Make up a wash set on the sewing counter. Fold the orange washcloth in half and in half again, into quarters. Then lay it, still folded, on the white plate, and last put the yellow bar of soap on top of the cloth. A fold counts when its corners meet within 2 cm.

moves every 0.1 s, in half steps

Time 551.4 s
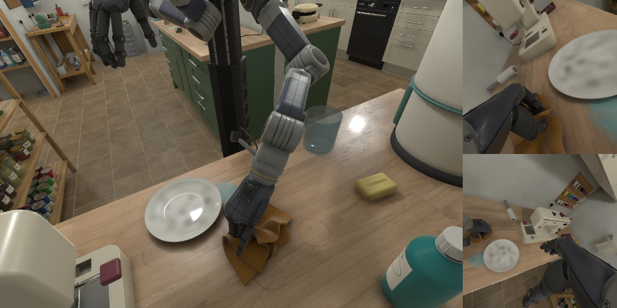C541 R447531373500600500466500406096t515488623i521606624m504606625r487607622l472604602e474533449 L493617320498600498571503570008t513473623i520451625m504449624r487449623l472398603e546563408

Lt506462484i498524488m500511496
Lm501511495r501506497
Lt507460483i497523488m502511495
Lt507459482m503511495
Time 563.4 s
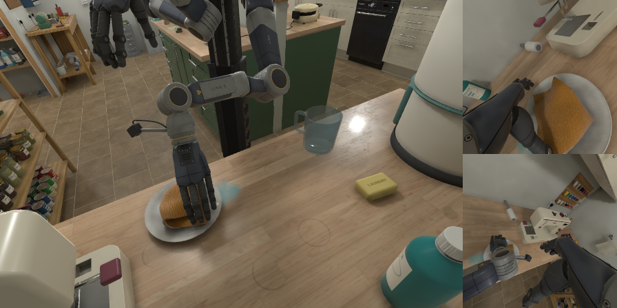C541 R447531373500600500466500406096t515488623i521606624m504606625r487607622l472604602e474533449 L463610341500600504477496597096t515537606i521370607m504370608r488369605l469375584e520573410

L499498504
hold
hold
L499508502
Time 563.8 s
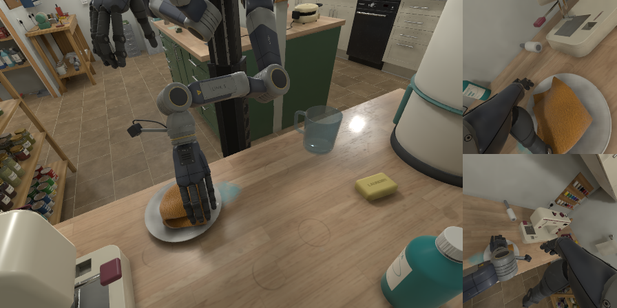C541 R447531373500600500466500406096t515488623i521606624m504606625r487607622l472604602e474533449 L463611341500600503477497597096t515537606i521370607m504370608r488369605l469375584e520573410

L499518502502498501500
L499524502
L500524500
L500520500501500502500
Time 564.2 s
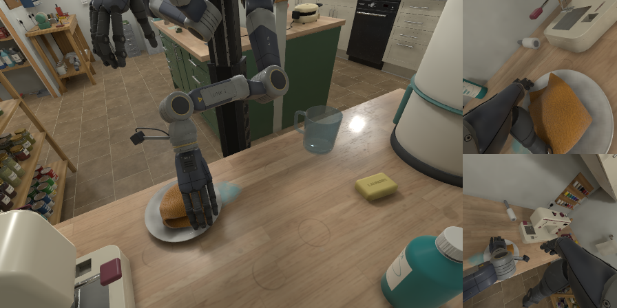C541 R447531373500600500466500406096t515488623i521606624m504606625r487607622l472604602e474533449 L463616340499600505476495597096t515537606i521370607m504370608r488369605l469375584e520574411

L501514502
L501506502
hold
hold
hold
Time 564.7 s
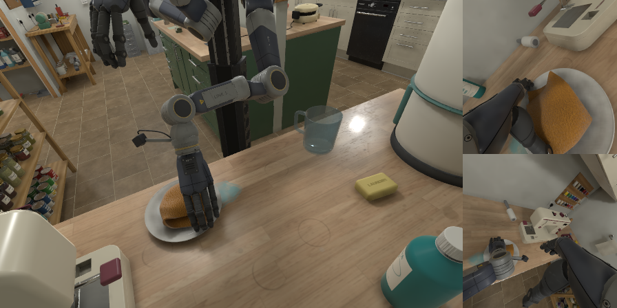C541 R447531373500600500466500406096t515488623i521606624m504606625r487607622l472604602e474533449 L463617340499600505476495597096t515537606i521370607m504369608r488369605l469375584e520574412

L498500506t500493507i500509508m500509508r500506505l501504505
L498500508i500501501m500501501
L497498510t500496503i500502501m500502501r500506505l501504505
L497500510t500497502i500501500m500505502r500505504l501504504
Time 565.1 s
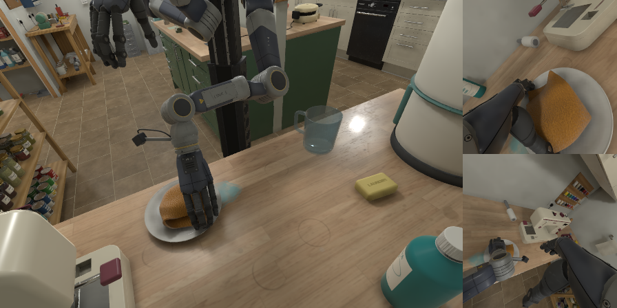C541 R447531373500600500466500406096t515488623i521606624m504606625r487607622l472604602e474533449 L463617341499600505476495597096t515531611i521373609m504371609r488375610l471379589e520575412

L496498507
L496496507l501502502
L498498508
Lt500499501i500501501r500503502l500501501
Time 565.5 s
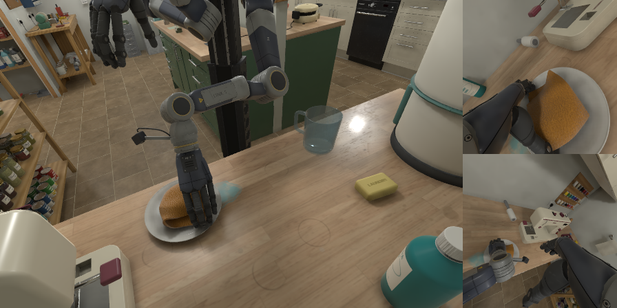C541 R447531373500600500466500406096t515488623i521606624m504606625r487607622l472604602e474533449 L462617342499600505476495597096t515529613i521376611m504374612r488376611l472382591e520575412

Lt500499501m500501501l500501501
Lt500499501i500501501l500501501
Lt500498501i500502501m500502501r500504502l500501501
Lt500495502i500504502m500503501r500504503
L499498504502500499500t500492504i500505503m500504502r500505503l500501501
Le502494492
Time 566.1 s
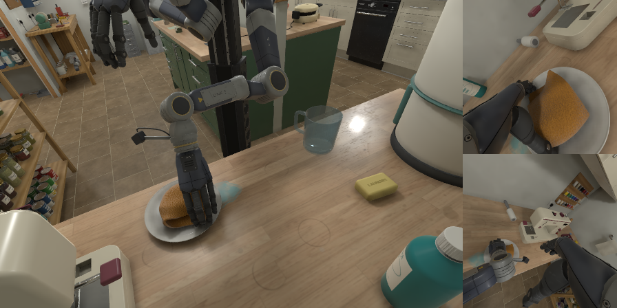C541 R447531373500600500466500406096t515488623i521606624m504606625r487607622l472604602e474533449 L462616342499600505476495597096t515523617i521381615m504378614r488379613l471384593e520575412

L498498506
L499496504500500500500t500497501i500502501m500501501l500502501
L499496504t500497501i500502501m500502501r499503502l500502502
L499496504t500497501i500503502m500502502l500502502
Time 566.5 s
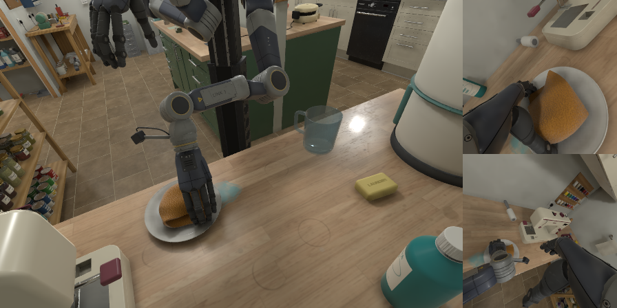C541 R447531373500600500466500406096t515488623i521606624m504606625r487607622l472604602e474533449 L462616343499600506476494597096t515518619i521383616m504380615r488382615l471385595e520574412

L499496504t500497501i500503502m500503502r500503502l500502502
L499496504t501497501i500503502m500503502
Lt501497502i500503502m500503502r500502501l500502502
Lt500497501r500502501l500502502
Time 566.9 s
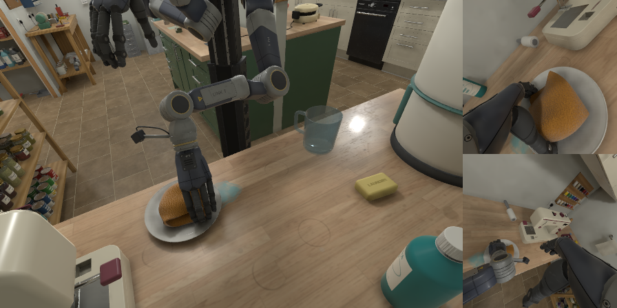C541 R447531373500600500466500406096t515488623i521606624m504606625r487607622l472604602e474533449 L462616343499600506476494597096t516514620i521387618m504383618r488385617l472388597e520574412

Lt500497501i500502502m500502502r500503502l500502502
Lt500497501i500503502m500503502l500502502
Lt500497501r500503502l500502502
Lt500497501i500504501m500503501r500503502l500503502
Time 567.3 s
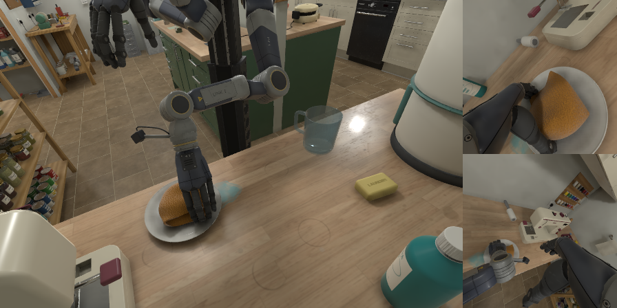C541 R447531373500600500466500406096t515488623i521606624m504606625r487607622l472604602e474533449 L462616343499600506476494597096t515510622i521389620m504386620r488388619l472391599e520574412

Lt500497501i500503501m500503502
Lt500499500i500501501r500502501
Lt500501500
Lt500502500r500502501l500499500
Lt500503499r500502501
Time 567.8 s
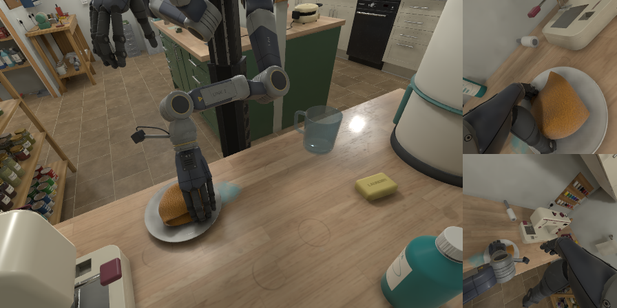C541 R447531373500600500466500406096t515488623i521606624m504606625r487607622l472604602e474533449 L462616343499600506476494597096t515510622i521391622m504388621r488391620l472395602e520574412

Lt500503499r500502501l500501500
L497484503500502500500t500504499i500498499m500499500r500499500l500499500
L498464501500504500500t500509498i500494497m500495498r500493496l499493495
L497450497499512498500t500513495i500489494m500491495r500489493l500489492
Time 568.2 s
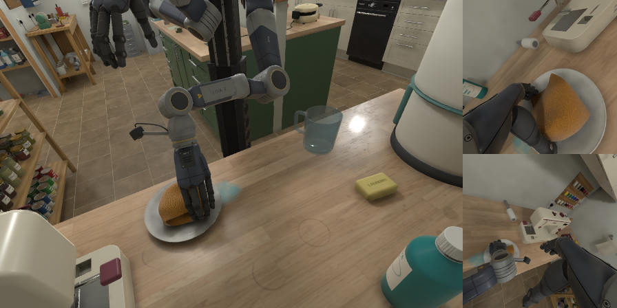C541 R447531373500600500466500406096t515488623i521606624m504606625r487607622l472604602e474533449 L462613343499600506478494597096t515515621i521389621m504387621r488390620l472393600e520574411

L495446490497526495500t500513493i500490494m500491494r500492494
L491454487495534494500t501509495r500492494l500493494
L489464486495536494500t499504497r500495496
L489474486497538495500t500501498e515482486
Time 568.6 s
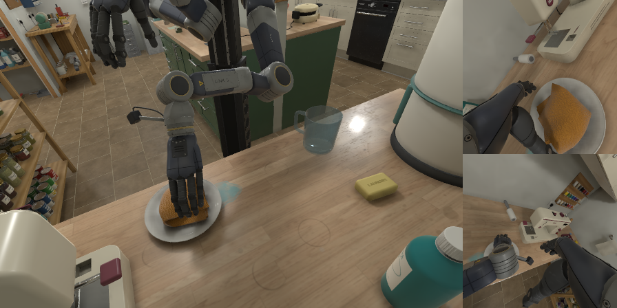C541 R447531373500600500466500406096t515488623i521606624m504606625r487607622l472604602e474533449 L461603340504600503500497600096t515528615i521379615m504378615r488379613l472382592e522570408

L489478486497538495500e515480486
L489482488497536495500e512484489
L488484490497536495500t500502499e510486488
L488488490497536495500
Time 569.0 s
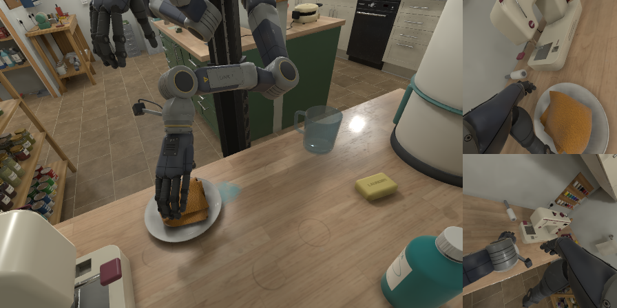C541 R447531373500600500466500406096t515488623i521606624m504606625r487607622l472604602e474533449 L459599336509600499528498596096t513527614i521379615m504378615r488378611l471382591e525567405

L486488490497536495500
L486490492497536495500
L488492492497536495500
L488494492500536494500
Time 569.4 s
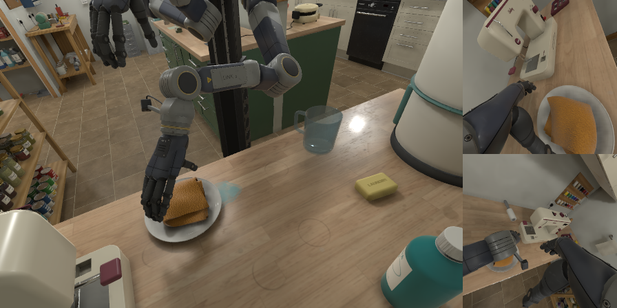C541 R447531373500600500466500406096t515488623i521606624m504606625r487607622l472604602e474533449 L456597333512599495553498584096t515528614i521379615m504378615r488378611l471382591e526564403

L487494494500538494500
L485494493499538496500
L487496494499536496500
L489496497499526496500
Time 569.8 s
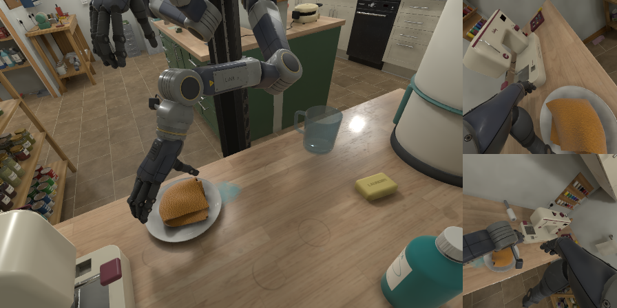C541 R447531373500600500466500406096t515488623i521606624m504606625r487607622l472604602e474533449 L453597331514599491575495566096t515528614i521379615m504378615r488378611l471382591e525560400

L494496500499512498500
hold
hold
hold
hold
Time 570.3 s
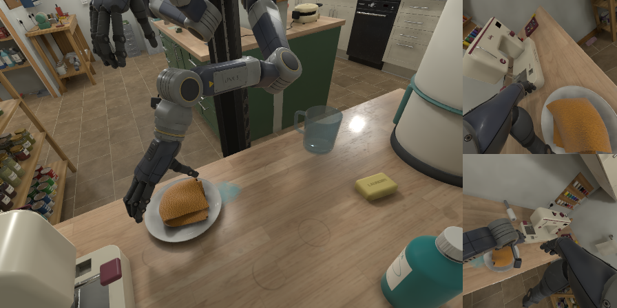C541 R447531373500600500466500406096t515488623i521606624m504606625r487607622l472604602e474533449 L453596331515598490578495562096t515528614i521379615m504378615r488378611l471382591e525560400

hold
Lt500498502i500502502m500501501
Lt503494505i500507506m500505504r500503503l500501501
Lt500489507i500512507m500511507r500507506l500505504
Lt500487507i500513507m500511507r500511508l500509508
Lt501490505i500510504m500511506r499508505
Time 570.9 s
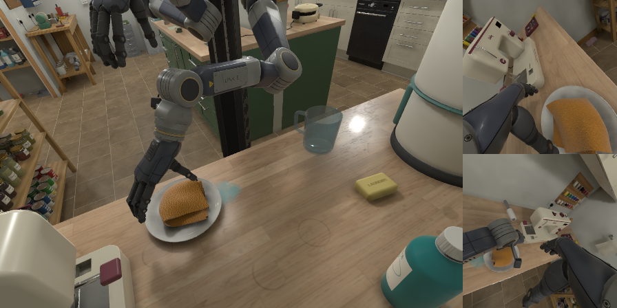C541 R447531373500600500466500406096t515488623i521606624m504606625r487607622l472604602e474533449 L453596331515598490578495562096t516518620i521390622m504387622r488384617l471386595e525560400

Lr500509505l500509507
Lt499497501i500502501
L499498504
Lt498495502i500510502m500506501r500507500l501505503
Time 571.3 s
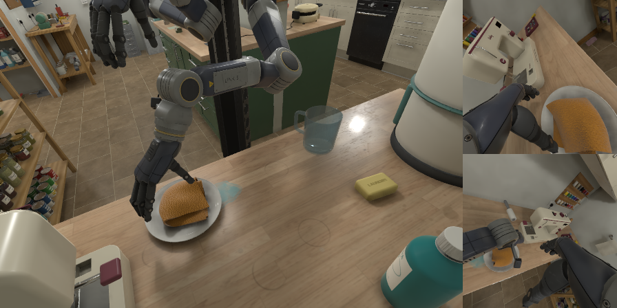C541 R447531373500600500466500406096t515488623i521606624m504606625r487607622l472604602e474533449 L453596331515598490578495562096t516512623i521394624m504394625r488393622l471395602e525560400

Lt499487501i500517501m500513500r500512500l501509505
Lt500484501i500515501r500511500
Lt500488500i500511500m500512500r500512500l500509504
Li500512500m500512500r500512500l500509503
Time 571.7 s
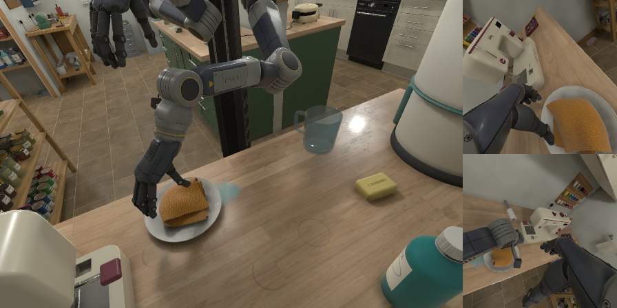C541 R447531373500600500466500406096t515488623i521606624m504606625r487607622l472604602e474533449 L453596331515598490578495562073t515498626i521411625m504407625r488406622l472405607e525560400

Li500512500m500512500r500512500l500509502
Lt500499498i500510500m500512500r500512500l500512501
Lt500491499m500505500r500510500l500506500
Lt500488500m500505500r500505500l500505500
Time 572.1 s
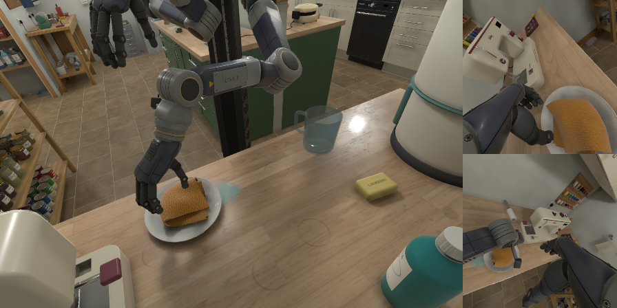C541 R447531373500600500466500406096t515488623i521606624m504606625r487607622l472604602e474533449 L453596331515598490578495562055t515493624i521424625m504421625r488421622l472418609e525560400

Lt500488500m500504500r500503500l500504500
Lt500496500i500503500
Lt501485498i500510498m500507499
Lt500496500i500502500m500501500
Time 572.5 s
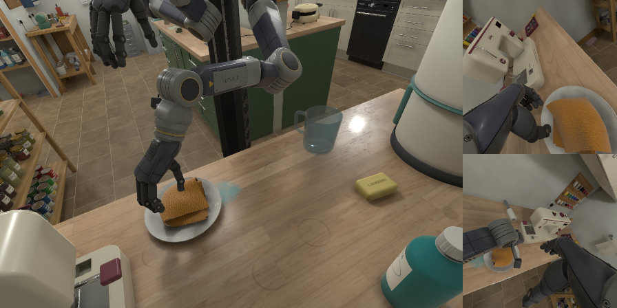C541 R447531373500600500466500406096t515488623i521606624m504606625r487607622l472604602e474533449 L453596331515598490578495562039t515482624i521428625m504426625r488424622l472422609e525560400

Lt500500501i500496500m500499500
Lt499506501
hold
hold
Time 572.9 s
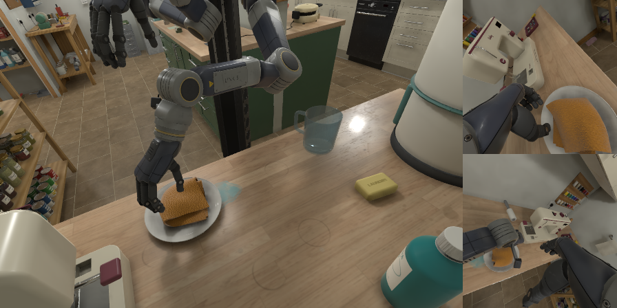C541 R447531373500600500466500406096t515488623i521606624m504606625r487607622l472604602e474533449 L453596331515598490578495562042t515482625i521424625m504425625r488424622l472422609e525560400

hold
L498500501502498499500
L492504500509488497500
L487508496516476494500
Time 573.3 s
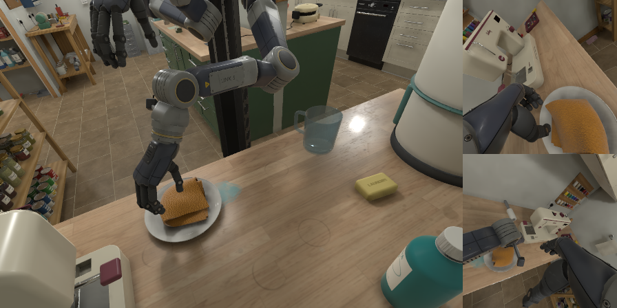C541 R447531373500600500466500406096t515488623i521606624m504606625r487607622l472604602e474533449 L452597331517598496574490567042t515482625i521424625m504425625r488424622l472422609e523559399

L485512495519472493500
L485512495519474493500
L485510495519474493500
L487510496519472493500
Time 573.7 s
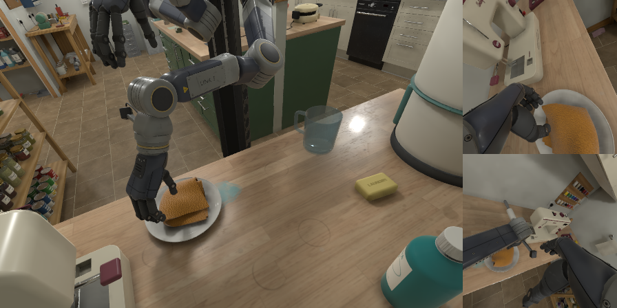C541 R447531373500600500466500406096t515488623i521606624m504606625r487607622l472604602e474533449 L449600329521597514558476578042t515482625i521424625m504425625r488424622l472422609e512552396

L487514496519474493500
L487518496516476494500
L488520498512480495500
L493520502509486497500
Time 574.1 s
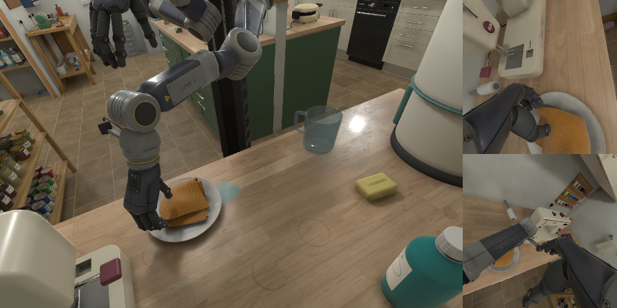C541 R447531373500600500466500406096t515488623i521606624m504606625r487607622l472604602e474533449 L447605329521593530543464583042t515482625i521424625m504425625r488424622l472422609e499545395

L498522506505492497500
L500522506
L503520505
L502518507
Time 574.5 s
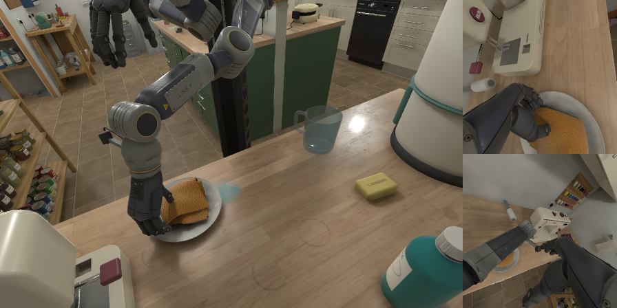C541 R447531373500600500466500406096t515488623i521606624m504606625r487607622l472604602e474533449 L447609329521592531541462583042t515482625i521424625m504425625r488424622l472422609e495544396

L500510506
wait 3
L501498504
Lm500499500
Lt500507500i500493500m500493500r500493500l501495500
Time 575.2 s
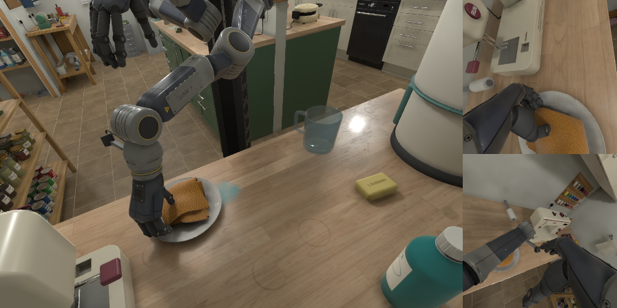C541 R447531373500600500466500406096t515488623i521606624m504606625r487607622l472604602e474533449 L447611329521593531541462583043t515482625i521424625m504424625r488424622l472422609e494544397

L499496502
L498496499l500495500
Ll500497500
L499496502
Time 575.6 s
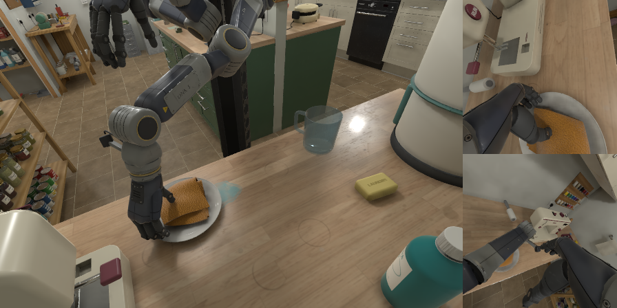C541 R447531373500600500466500406096t515488623i521606624m504606625r487607622l472604602e474533449 L446610328521592531541462583056t515489625i521418625m504418625r488417622l473416609e492543397

Ll500499500
hold
hold
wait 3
L502498509
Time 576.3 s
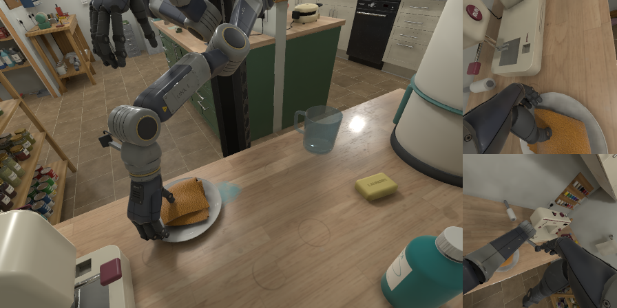C541 R447531373500600500466500406096t515488623i521606624m504606625r487607622l472604602e474533449 L446610328521593531541462583056t515489625i521418625m504418625r488417622l473415609e492542397

hold
L502496507
hold
hold
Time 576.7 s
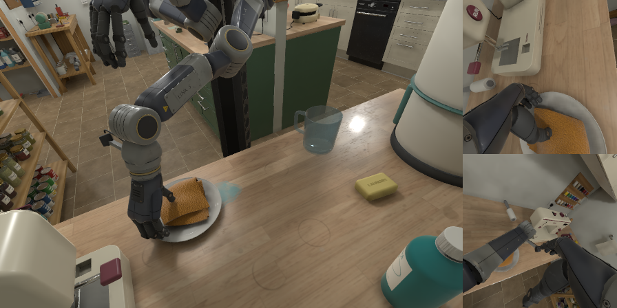C541 R447531373500600500466500406096t515488623i521606624m504606625r487607622l472604602e474533449 L446610329521593531541462583056t515489625i521418625m504418625r488417622l473415609e493543397

L501500504t500499500i500501500m500501500r500501500l500501500
L501504504t500495500i500505500m500505500r500505500l500505500
L500506506
L502506507t500495500i500505500m500505500r500505500l500505500
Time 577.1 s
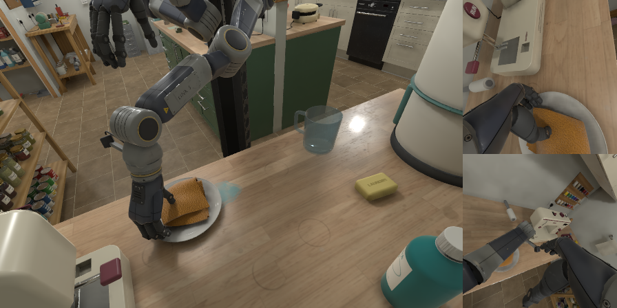C541 R447531373500600500466500406096t515488623i521606624m504606625r487607622l472604602e474533449 L446611329521593531541462583049t515486625i521421625m504421625r488421622l473419609e493543397

L504504507t500496500i500505500m500505500r500505500l500505500
Lt500496500i500505500m500505500r500505500l500505500
Lt500496500i500505500m500505500r500505500l500505500
L502498507t500496500i500504500m500505500r500505500l500505500
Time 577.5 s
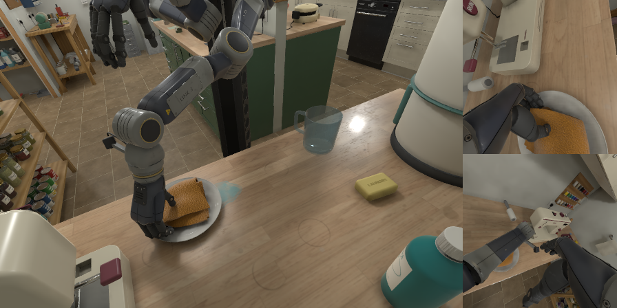C541 R447531373500600500466500406096t515488623i521606624m504606625r487607622l472604602e474533449 L447612329521593531541462583039t515481625i521427625m504427625r488426622l473425609e494544397

Lt500495500i500504500m500505500r500505500l500505500
L503496505t500495500i500504500m500505500r500505500l500505500
L503492505t500495500i501504500m500505500r500505500l500505500
L503492505t500495500i501504500m500505500r500505500l500505500
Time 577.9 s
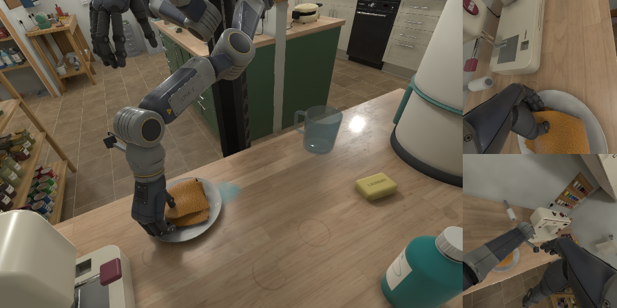C541 R447531373500600500466500406096t515488623i521606624m504606625r487607622l472604602e474533449 L447612329521593531541462583028t515476625i521432625m504433625r488432622l473431609e495545397

L502492507t500494500i500504500m500505500r500505500l500505500
L502490507t500494500i500504500m500505500r500505500l500505500
L503490505t500494500i500504500m500505500r500505500l500505500
L501492504t500494500i500505500m500505500r500505500l500505500
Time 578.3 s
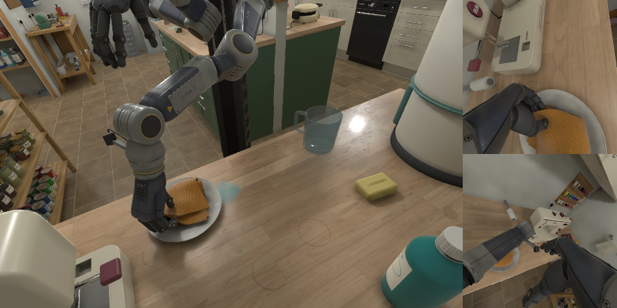C541 R447531373500600500466500406096t515488623i521606624m504606625r487607622l472604602e474533449 L448610329521593531541462583017t515470625i521437625m504439625r488439622l472437609e497545396

L499492504t500494500i500505500m500505500r500505500l500505500
L498492506t500494500i500505500m500505500r500505500l500505500
L500492506t500494500i500505500m500505500r500505500l500505500
Lt500494499i500505500m500505500r500506500l500505500
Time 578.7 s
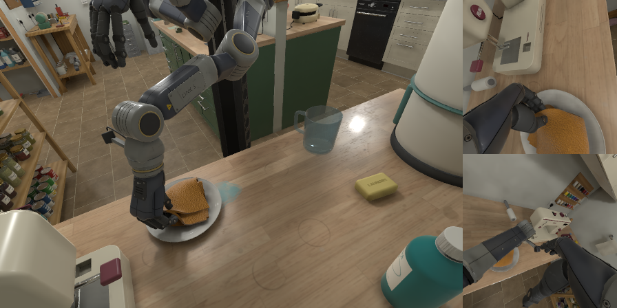C541 R447531373500600500466500406096t515488623i521606624m504606625r487607622l472604602e474533449 L448609329521593531541463583006t515464625i521442626m504444626r488445622l472444609e497545396

Lt500492499i500505500m500506500r500506500l500505500
Lt500491499i500506500m500507499r500506500l500505500
Lt500495499i500507499m500507499r500505499l500504500
Li500509498m500503498
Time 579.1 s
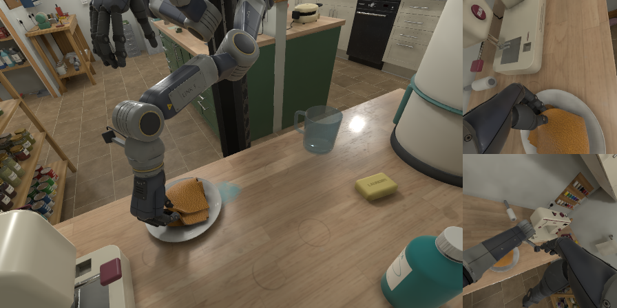C541 R447531373500600500466500406096t515488623i521606624m504606625r487607622l472604602e474533449 L448609329521593531541462583003t515465627i522445627m504448627r487451622l472450609e497545396

Lt501484495i499509497m500505497
Lt503467488i498515494m500509495
Lt505454477i497521489m501512493
Lt506452474i497523488m501514493
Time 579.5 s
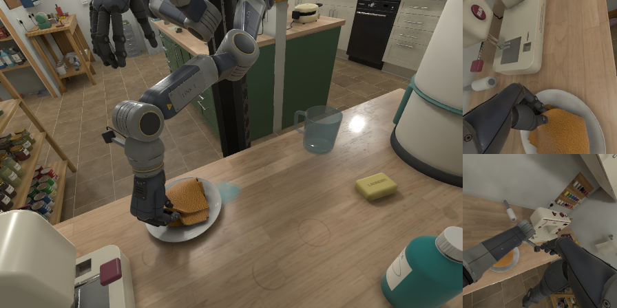C541 R447531373500600500466500406096t515488623i521606624m504606625r487607622l472604602e474533449 L448609329521593531541462583001t515464626i522448626m504448626r487451622l472451609e497545396

Lr502507497
Lm498515492
hold
hold
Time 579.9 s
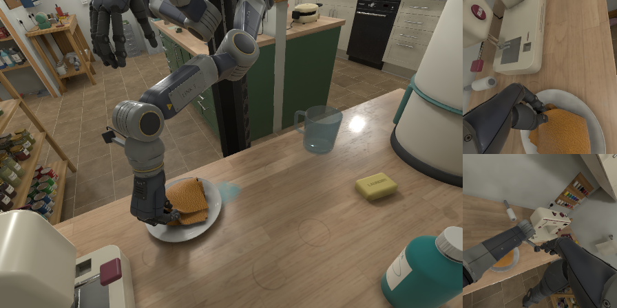C541 R447531373500600500466500406096t515488623i521606624m504606625r487607622l472604602e474533449 L448609329521593531541462583001t516463626i522448626m509447627r489457620l472451609e497545396

L501494504499500502500
L504476507497498503500e526504495
L511454514493496502500e548510492
L518432518491496503500e561512493
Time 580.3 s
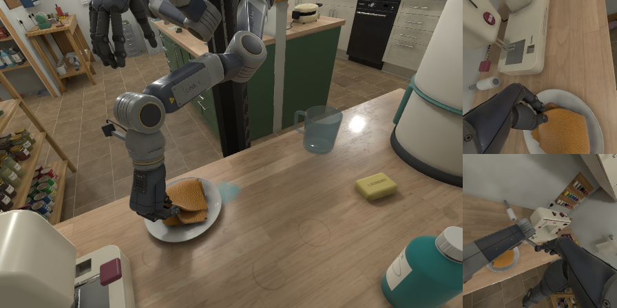C541 R447531373500600500466500406096t515488623i521606624m504606625r487607622l472604602e474533449 L449604330520594529540465585001t516463626i522448626m508447627r489457619l472451609e504547395

L523418520488494505500e560508495
L530416517488492505500e556502496
L536418513488490505500e551498497
L546422506488488505500e549494496
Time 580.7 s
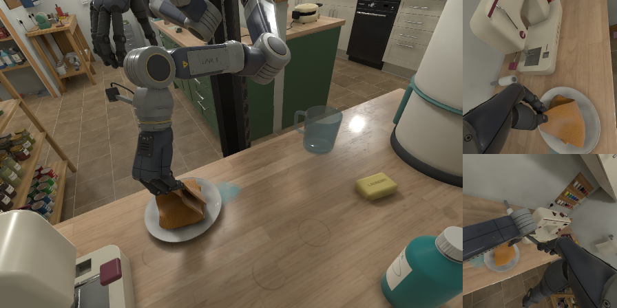C541 R447531373500600500466500406096t515488623i521606624m504606625r487607622l472604602e474533449 L455587333514597521536475590001t516463626i522448626m508447627r489457619l472451609e517549394

L554426500488486505500
L561432498488486505500
L564436496489486503500
L565440499489482501500
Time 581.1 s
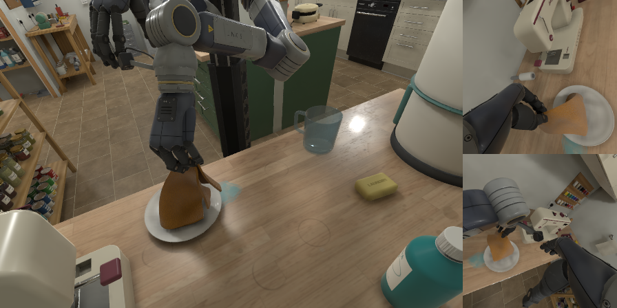C541 R447531373500600500466500406096t515488623i521606624m504606625r487607622l472604602e474533449 L468572331509599513527485595001t516463626i522448626m508446627r489457619l472451609e528548394

L567442499489480501500
L571448500488478498500
L575452502489474497500e542488506
L579458503489472495500e540486506
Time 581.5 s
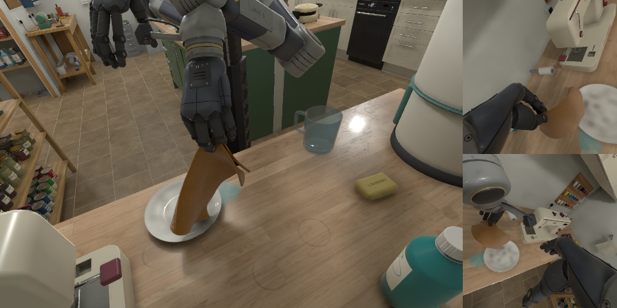C541 R447531373500600500466500406096t515488623i521606624m504606625r487607622l472604602e474533449 L484561330508600505510494599001t515463626i522448626m509446627r489457619l472451609e537546396

L580462503490470493500e536488507
L580468505490466493500e531490507
L579470507492466493500e529490509
L579476509492466491500e527492508
